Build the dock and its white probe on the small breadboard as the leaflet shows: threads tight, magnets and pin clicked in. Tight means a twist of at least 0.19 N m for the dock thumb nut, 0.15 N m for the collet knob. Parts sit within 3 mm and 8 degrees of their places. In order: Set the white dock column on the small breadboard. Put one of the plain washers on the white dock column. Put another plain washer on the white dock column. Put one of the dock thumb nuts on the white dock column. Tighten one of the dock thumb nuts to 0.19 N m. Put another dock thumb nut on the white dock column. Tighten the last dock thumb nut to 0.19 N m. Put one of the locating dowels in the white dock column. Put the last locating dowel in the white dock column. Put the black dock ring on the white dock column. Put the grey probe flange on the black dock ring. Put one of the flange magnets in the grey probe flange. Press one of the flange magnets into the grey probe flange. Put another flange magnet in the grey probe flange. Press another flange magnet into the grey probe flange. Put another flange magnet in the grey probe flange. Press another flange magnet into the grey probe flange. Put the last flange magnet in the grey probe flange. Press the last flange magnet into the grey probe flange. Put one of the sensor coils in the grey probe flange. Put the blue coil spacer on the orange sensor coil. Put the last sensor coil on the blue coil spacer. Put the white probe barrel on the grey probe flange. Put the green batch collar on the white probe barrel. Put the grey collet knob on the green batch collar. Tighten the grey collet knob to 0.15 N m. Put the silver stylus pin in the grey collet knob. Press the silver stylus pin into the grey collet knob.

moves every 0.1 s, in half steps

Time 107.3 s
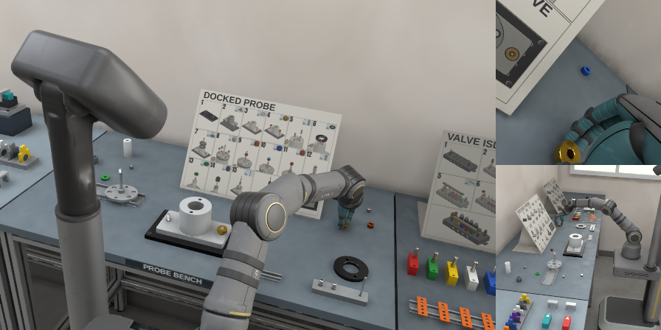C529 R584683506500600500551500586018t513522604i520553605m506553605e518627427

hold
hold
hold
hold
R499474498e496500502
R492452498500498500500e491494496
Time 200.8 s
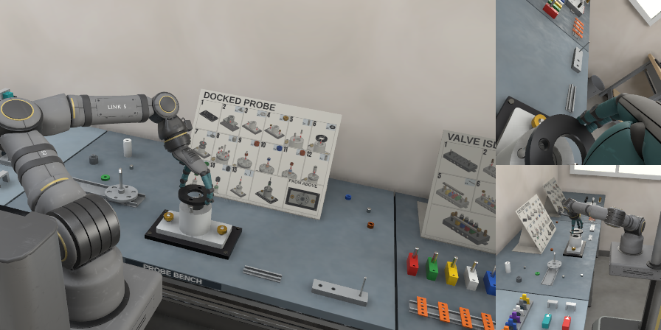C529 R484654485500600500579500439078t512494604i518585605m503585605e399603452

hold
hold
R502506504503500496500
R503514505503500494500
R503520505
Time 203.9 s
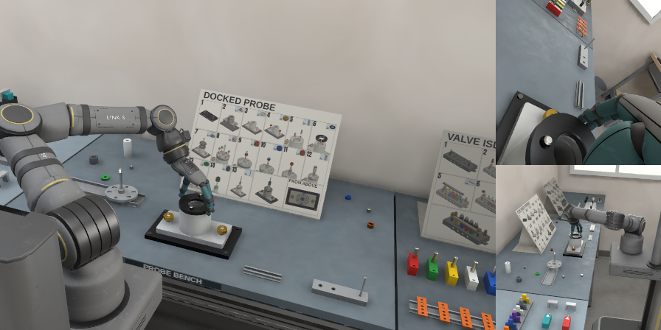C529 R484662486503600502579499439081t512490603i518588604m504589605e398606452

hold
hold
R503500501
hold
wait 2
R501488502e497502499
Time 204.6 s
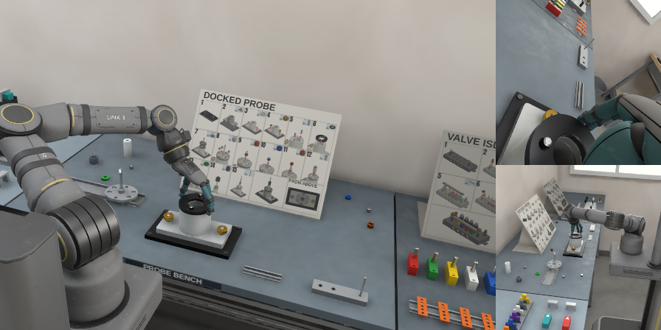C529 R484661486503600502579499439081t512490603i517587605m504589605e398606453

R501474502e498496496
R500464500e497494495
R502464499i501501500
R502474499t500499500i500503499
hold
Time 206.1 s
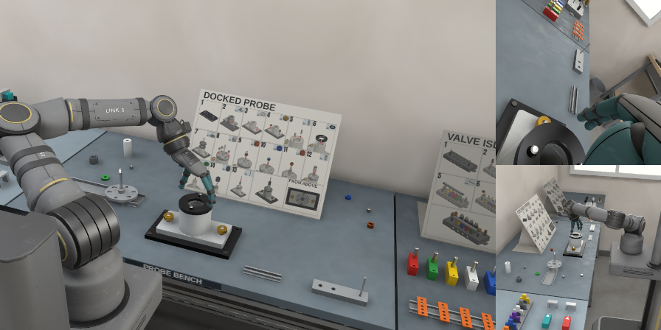C529 R484655486503600502579499439081t512489603i520589604m505590605e398605452

Rm501500500
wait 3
Re512462489
Re527428479
Re544398468
Re558394465
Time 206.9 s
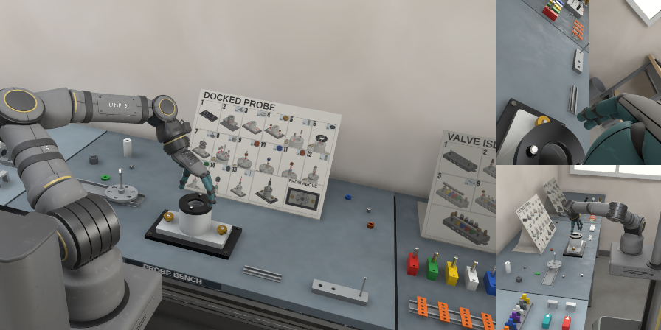C529 R484656486503600502579499439081t512489603i520589604m505590605e401597450

Re569398463
Re576406464
Re582416463
Re586426466
Re589438466
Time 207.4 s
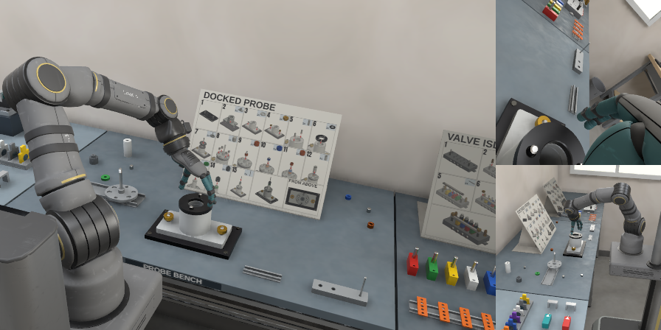C529 R484656486503600501579499439081t512489603i520589604m505590605e416579443

Re588448469
Re585458473
Re580466476
Re573474479
Re557482483
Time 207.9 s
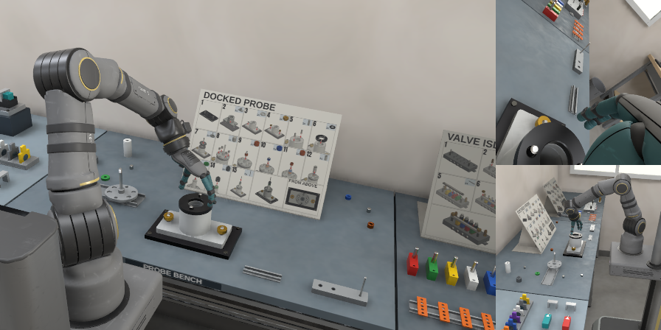C529 R484656486503600501579499439081t512489603i520589604m505590605e432570437

R501498502
hold
hold
hold
hold
R478498514500490500500t500504501i500493501m500495500
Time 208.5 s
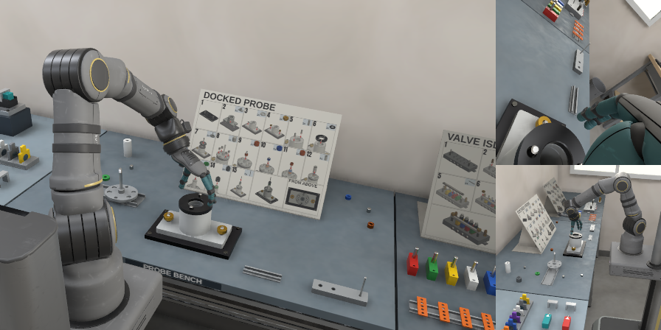C529 R484655486503600502579499439081t512489603i520589604m505590605e436569436

R453498532500480500500t500510501i500487501m500490500
R414496555500466500500t500512501i500486501m500488500
R387496574498456501500t500513500i500488500m500488500
R364496586498448501500t500512500i500488500m500488500
R355494593496444502500t500512500i500489500m500488500
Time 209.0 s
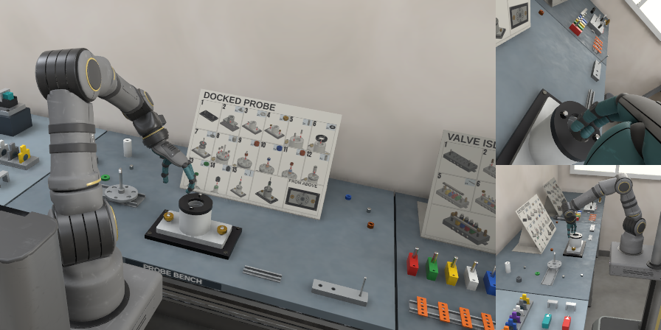C529 R469655496502600502590499457054t512505604i520570605m505574605e432570437

R349494596497442504500t500512500i500493500m500488500
R349494596497442504500t500504500i500495500m500495500
R352498592499444503500t500503500i500496500m500495500
R361502588499446503500t500503500m500497500
R385514573499456503500t500499500i500499500m500499500
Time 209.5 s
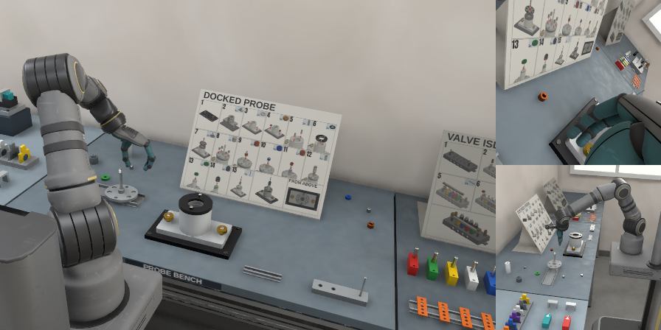C529 R440654515501600500600499493034t512515605i520561606m505562605e423576443

R415522554499468503500t501506499i500497499m500497499
R451522531501480502500t500502500i501500500m500499500
Rt500505499i500498499m500497499
Rt500500501i500501500m500501500
Rt500499500m500501500
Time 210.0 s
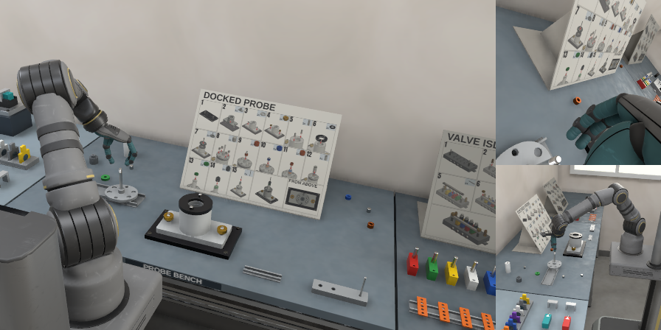C529 R429657522500600500600500508027t513519604i520559605m505560605e419580446

R503500501500500500500
hold
hold
R504522498
R505544497
R505566497
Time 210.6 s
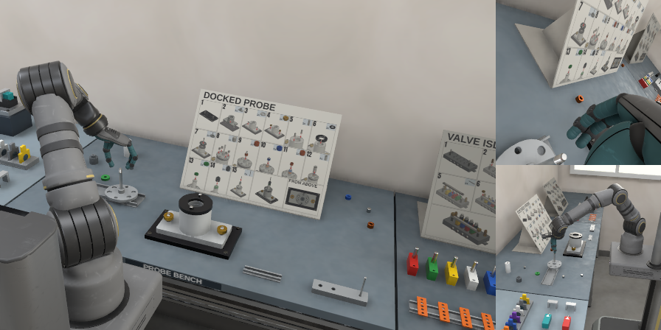C529 R429661522500600500600500508030t513518604i520560605m505561605e419581447

R505574497
R504578498
R504576498
R502568499
R502556499
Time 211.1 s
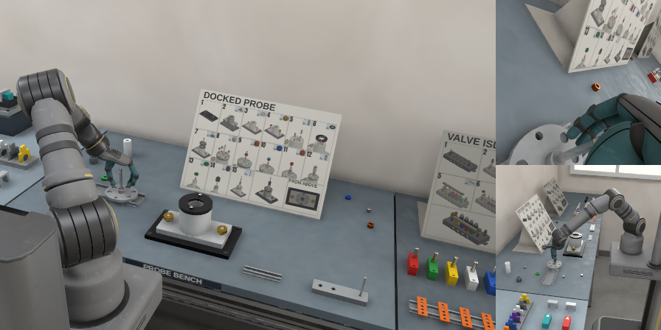C529 R429676521500600500600500508030t513518604i520560605m505561605e416586451

R502536499
hold
hold
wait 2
Rt500502500i500498500m500498500
R501500502t500505500i500496500m500496500
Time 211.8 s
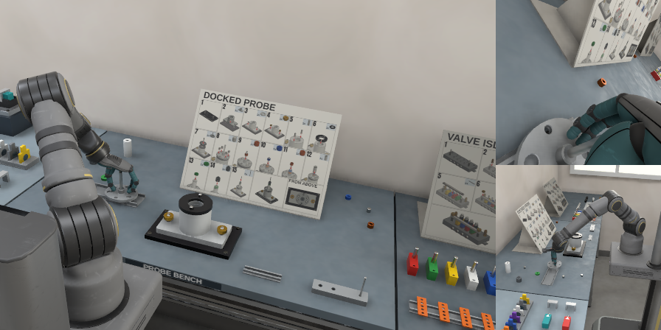C529 R429679521500600500600500508030t513518604i520560605m505560605e415588453

Rm500496500
Rt500504500i500496500m500496500
Rt500504500i500496500m500496500
Ri500496500m500496500
Rt500503500i500496500m500496500
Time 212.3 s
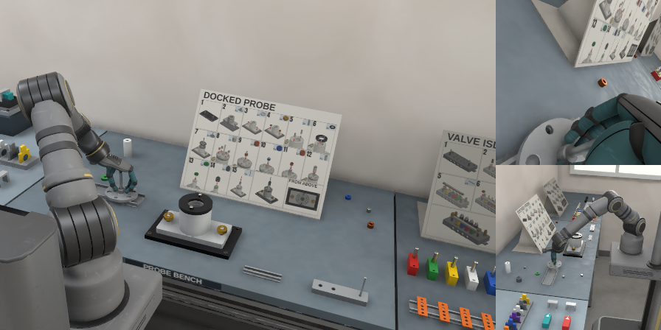C529 R429679522500600500600500508017t513524604i520553605m505554605e415588453

Rt500504500i500496500m500496500
Rt500502500i500496500m500496500
Rt500501500i499500500m500499500
Rt500507498i499498499m500498499
Rt501513496i499495498m500495497
Rt502516494i499493497m500493496
hold
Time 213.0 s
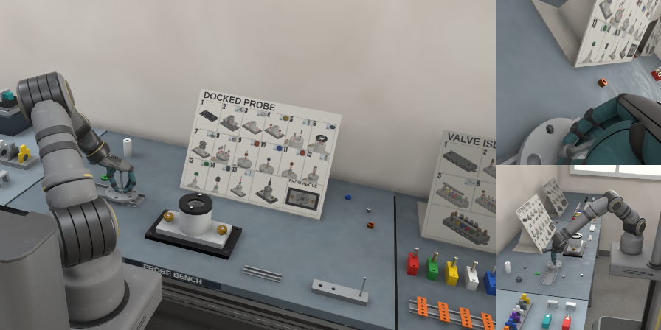C529 R429679522500600500600500508011t513527604i520551605m506551605e415588453

R502498499t501515495i499492498m499493497
Rm499492497
hold
hold
R502472499
R507444496
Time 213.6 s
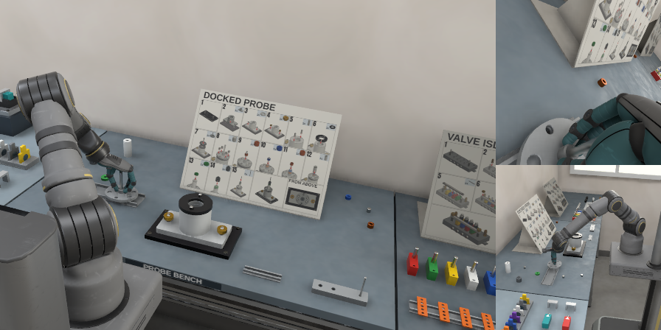C529 R429679521500600500600500508011t513527604i520550605m505551605e415588453

R529414482
R560400464
R597406439
R624420423
R639436412
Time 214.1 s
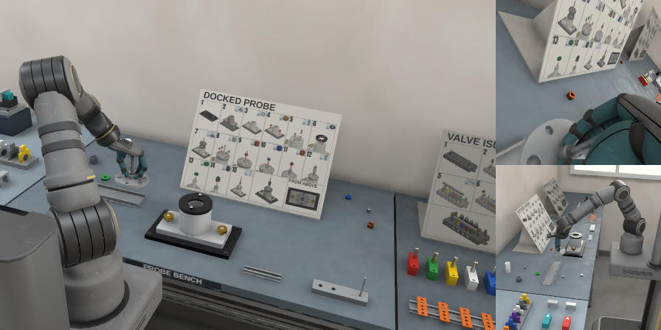C529 R441662514500600500600500509011t513527604i520550605m505551605e423575442

R646446409
R650450407
R649452405
R645456407
R636464412
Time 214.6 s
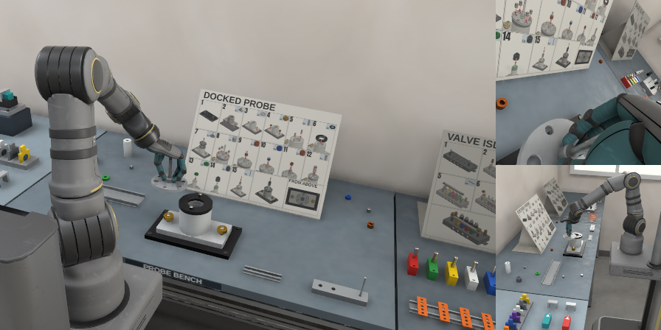C529 R469652496500600501600500509011t513527604i520550605m505551605e438565424

R612486429
R581506448
R546516471
hold
hold
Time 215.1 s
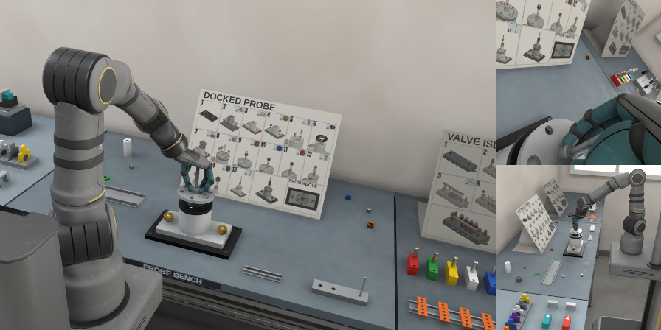C529 R484651486500600500600500508011t513527604i520550605m505551605e444563415

hold
hold
R501508502503504496500
R499518503503506494500
R498522501
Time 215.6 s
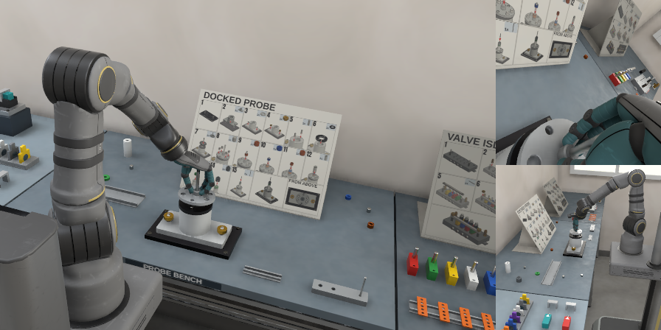C529 R484653486502600501600498507011t513527604i520550605m505551605e444564416

R500522500
R500520500
R503520501502500499500
hold
hold
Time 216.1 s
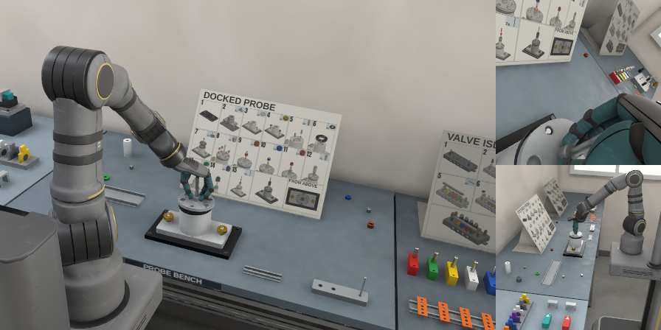C529 R484657486503600502600497506011t513527604i520550605m505551605e442564420

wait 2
R500502500t501511497i499494498m500495498
Rt500504499i500498499m500498499
Rt500499500i500501500m500501500
Rt500499500i500501500m500501500
Rt500498500i500502500m500502500
Rt500497500i500502500m500502500
Rt500493500i500507500m500506500
Rt500490500i499508500m500507500
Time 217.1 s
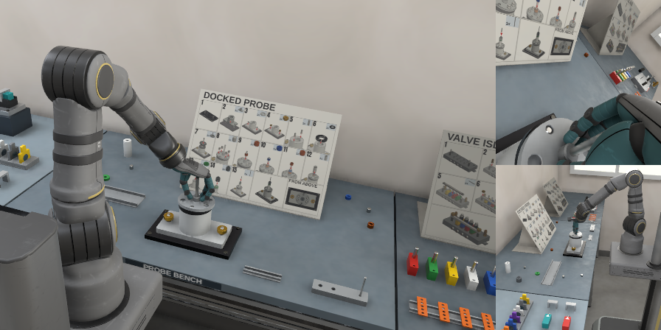C529 R484657486503600502600497506018t513524604i520554605m505555605e442564420

Rt500490501
Rt500491501i500503500
Rt500493501
hold
hold
